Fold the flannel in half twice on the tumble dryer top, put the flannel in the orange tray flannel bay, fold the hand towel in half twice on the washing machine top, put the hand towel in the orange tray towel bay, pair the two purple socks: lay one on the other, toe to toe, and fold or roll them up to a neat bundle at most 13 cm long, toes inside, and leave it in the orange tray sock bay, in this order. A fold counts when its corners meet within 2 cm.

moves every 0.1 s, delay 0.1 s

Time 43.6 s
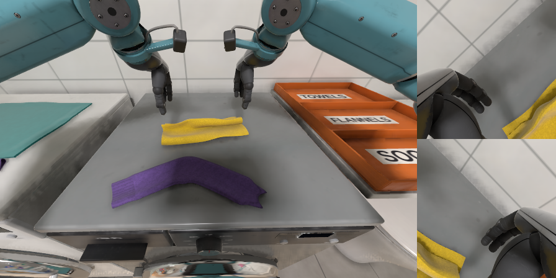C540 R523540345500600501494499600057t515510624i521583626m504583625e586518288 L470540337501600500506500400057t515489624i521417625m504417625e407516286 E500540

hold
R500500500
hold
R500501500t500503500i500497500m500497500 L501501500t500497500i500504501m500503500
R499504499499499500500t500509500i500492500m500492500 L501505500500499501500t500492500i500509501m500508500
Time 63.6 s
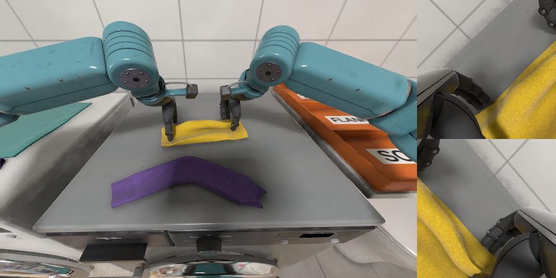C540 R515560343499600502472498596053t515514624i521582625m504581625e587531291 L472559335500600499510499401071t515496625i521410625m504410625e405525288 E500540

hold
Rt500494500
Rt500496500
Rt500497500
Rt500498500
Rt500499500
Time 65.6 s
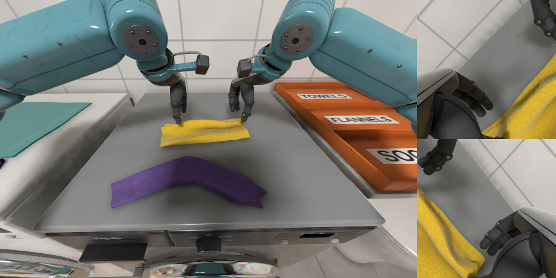C540 R521549339500600501470499595043t515517624i521576625m504576625e592527288 L479548336500600500500500400043t515482624i521424625m504424625e412519289 E500540

hold
hold
R499506499 L504507503
R499512499499500500500 L507513505500501500500
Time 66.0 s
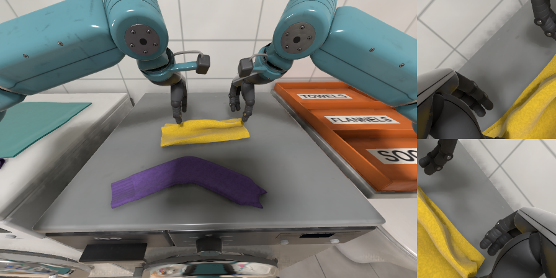C540 R521550339500600501470499595044t515517624i521576625m504576625e592527288 L480549336500600500500500400043t515482624i521424625m504424625e412520289 E500540

R499516499499501500500 L507516505
R499516499 L505517503
R499515499 L503518501e499506501
R500514499 L501517501
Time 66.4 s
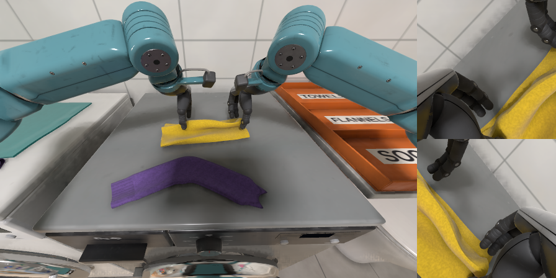C540 R521556338500600500471500596044t515517624i521576625m504576625e592530288 L482556338500600500499500400043t515482624i521424625m504424625e414523291 E500540

R500509499 L500511501
hold
hold
hold
Rt500503500i500498500m500498500 Lt500496500i500503500m500502500
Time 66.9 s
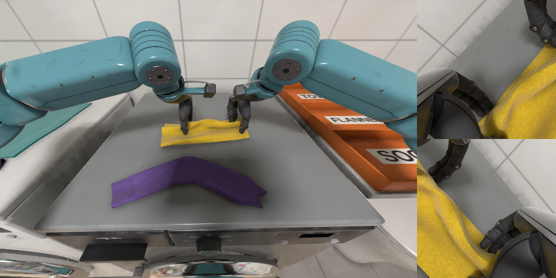C540 R521559338500600500471500596044t515517624i521576625m504576625e593532288 L482559338500600500499500400043t515482624i521424625m504424625e413524291 E500540

Rt500505500i500495500m500495500 Lt500493500i500505500m500505500
hold
Rt500504500i500495500m500496500 Lt500495500i500505500m500505500
Rt500504500i500495500m500496500 Lt500495500i500505500m500505500
Rm500496500 Lt500495500i500505500m500505500
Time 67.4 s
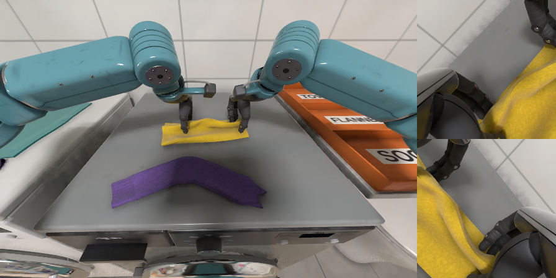C540 R521559338500600500471500596033t515522624i521570625m504571625e593532288 L482559338500600500499500400031t515476625i521430625m504430625e413524291 E500540

Rt500504500i500495500m500496500 Lt500495500i500505500m500505500
Rt500504500i500495500m500496500 Lt500495500i500505500m500505500
Rt500504500i500495500m500496500 Lt500495500i500505500m500505500
Rt500505500i500495500m500495500 Lt500495500i500505500m500505500
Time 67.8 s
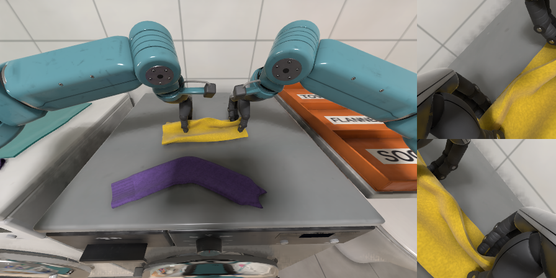C540 R521559338500600500471500596024t516526624i521565625m504566625e593532288 L482559338500600500499500400020t515471625i521436625m504436625e413524291 E500540

Rt500505500i500495500m500495500 Lt500494500i500505500m500505500
Rt500505500i500495500m500495500 Lt500494500i500505500m500505500
Rt499506500i500494500m500495500 Lt500494500i500506500m500505500
Rt499506500i500493500m500495500 Lt500492499i500506500m500505500
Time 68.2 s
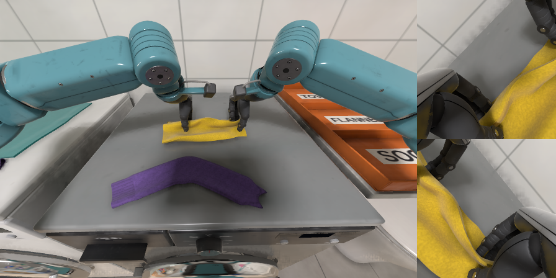C540 R521559338500600500471500596017t516529625i521560626m504562626e593532288 L482559338500600500499500400011t515467625i521441626m504441626e413524291 E500540

Rt500507499i500493499m500494499 Lt500496499i500507500m500506500
Rt500503499i500491499m500494499 Li500509499m500507499
Ri500491499m500493500 Li500504498m500508498
Ri500491498m500494499 Lm500508499
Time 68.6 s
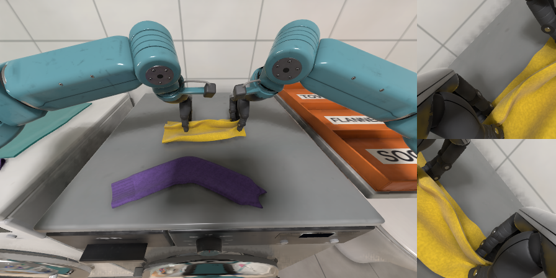C540 R521558338500600500471500596012t516529625i521555627m504558626e593532288 L482559338500600500499500400006t515467626i521446627m504446626e413524291 E500540

Ri500496499m500493499 Li500500499m500507499
Rm500492499 L500501500t500489497i500508497m500504498
Lt502475491i498516493m501507495
Rt500510498i499494498m501496498 Lt504464485i497523489m501511493
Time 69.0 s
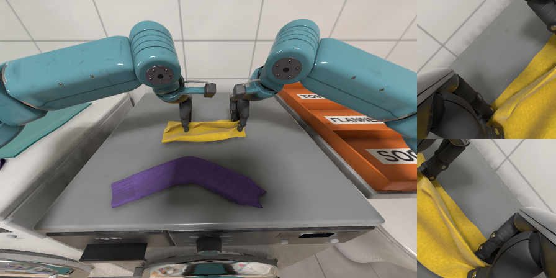C540 R521558338500600500471500596010t516527626i522552626m504553627e593532288 L482559338500600500499500400004t515468626i521450626m504448627e413524291 E500540

Rt501523493i498485494m501493495 Lt504460481i497524487m501513492
Rt502535487i497477489m501489493 Lt505461482
Rt503539483i497474487m501487492 Lt505462482
Li496524487
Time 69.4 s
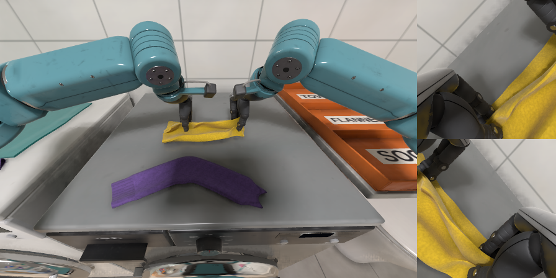C540 R521558338500600500471500596005t517531625i521551626m503552626e593532288 L482559338500600500499500400002t515466625i522450626m501449626e413524291 E500540

R501499500t503536484m502487493 L500498500
R501495500 L500494500
R501489499i497474487 L500488499
R501482497t503536484e500488498 L499481497
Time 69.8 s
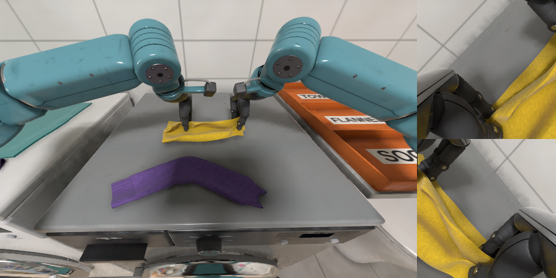C540 R521557338500600500471500596005t517531625i521551626m504552626e592530288 L482557338500600500499500400002t515466625i522450626m501449626e414523291 E500540

R501477495500501501500m501487493 L499476496500500499500
R502476494500502501500 L499475495
R502477493500502500500 L500477494500501500500
R501477493t503537484m503487493 L500477494
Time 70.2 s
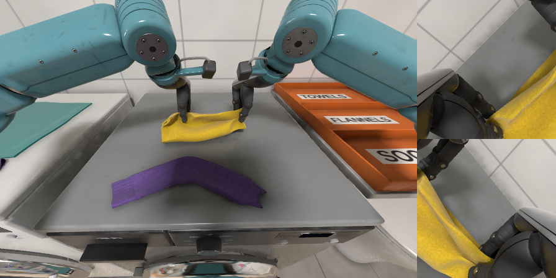C540 R521548336499600500472500596004t516531625i521551626m502551626e592525287 L482548336501600500499500400002t515466625i522450626m501449626e414519290 E500540

R500479493500501500500 L499478495
R500483494500501500500 L499483496500501500500
R500490496m504487493 L499490496
L499496498
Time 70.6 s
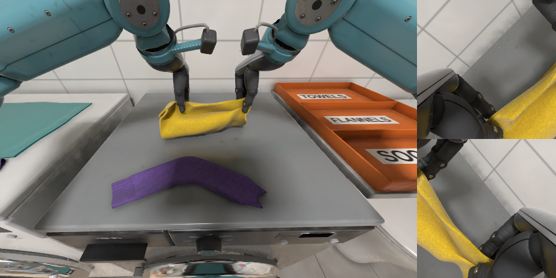C540 R521540333499600500474500597004t516531625i521551626m501551626e591521287 L482540334500600500497500400002t515466625i522450626m501449626e415515289 E500540

hold
hold
hold
R500495500500501500500 L499495499
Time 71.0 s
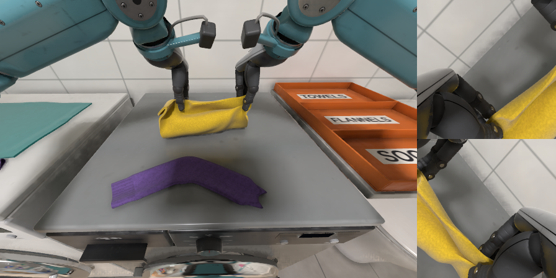C540 R521539333499600500474500597004t516531625i521551626m502550626e591521287 L482539334500600500497500400002t515466625i522450626m501449626e415515289 E500540

R500489498 L499490498e501491497
R500481496500502499500 L500482497
R500476496501503499500 L500477497
R499474497t503538483e493480496 L500473498
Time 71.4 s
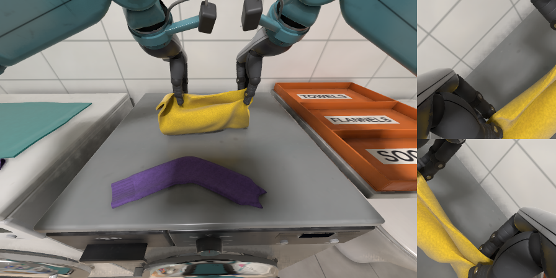C540 R521532332500600500477500597004t516531625i521551626m502550626e588516287 L482532332500600500497500400002t515466625i522450626m501449626e416511287 E500540

R500473498500502500500 L500473499
R501472500 L500473500
R500472500500501500500 L500473500
R500472500 L500474501500501500500
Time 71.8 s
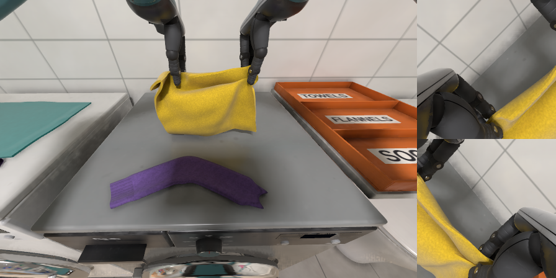C540 R521519331500600500479500598004t516531625i521551626m502551626e585508285 L482520332500600500497500400002t515466625i522450626m501449626e419505285 E500540

R500474500 L501475502e509485494
R501479501500501500500 L501480502
R500486501 L501486501
R500494501 L500493501
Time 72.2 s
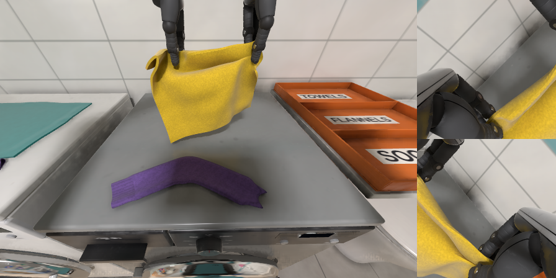C540 R521511332500600499480501598004t516531625i521551626m502551626e581504284 L482512333500600500497500400002t515466625i522450626m501449626e423501284 E500540

hold
R500499500
hold
hold
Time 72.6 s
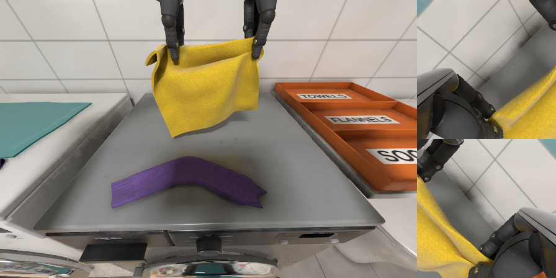C540 R521510332500600500480500598004t516531625i521551626m502551626e580503284 L482511333500600500497500400002t515466625i522450626m501449626e423500284 E500540

hold
hold
hold
R500504501 L499503503500501500500
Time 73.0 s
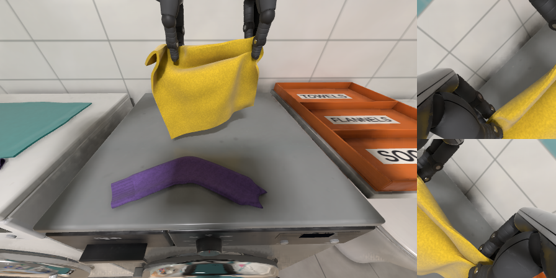C540 R521510332500600500480500598004t516531625i521551626m502551626e580503284 L482511333500600500497500400002t515466625i522450626m501449626e423500284 E500540

R500508503501501500500 L499506506
R500513507 L499510511
R500516510500501500500 L499512516
R500520513500501500500 L500514520501500501500
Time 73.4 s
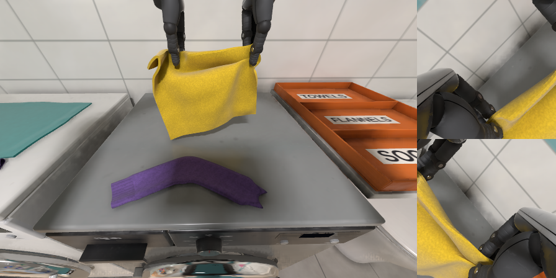C540 R521515334500600500481500598004t516531625i521551626m502551626e581506285 L482515337500600499496500400002t515466625i522450626m501449626e423503285 E500540

R500522514500502500500 L500517522
R501523515 L500518522
R501522516501501500500 L500518522
R501521518501501500500 L500516522500501500500
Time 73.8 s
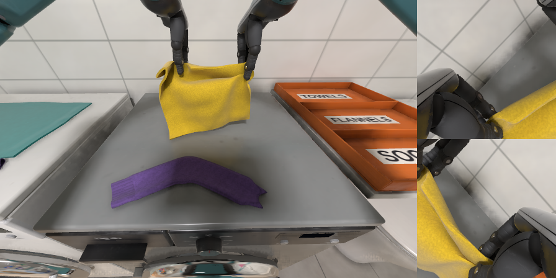C540 R520524341500600500483500599004t516531625i521551626m502551626e582512287 L482522346499600500496500400002t515466625i522450626m501449626e425507288 E500540

R500520519500501500500 L499516522
R500519521500501500500 L499517523
R501518521500502500500 L500518522
R501517521 L500518522
